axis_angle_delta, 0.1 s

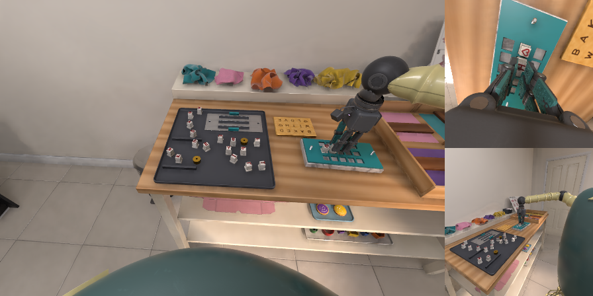R 676 -160 900, 0 0 -100, 97 26 0, 15. Camera 124 29 1353, 63 26 -73, 37 -93 0

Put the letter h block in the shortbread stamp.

position: 0.0 0.0 -0.4; gripper: 0.9
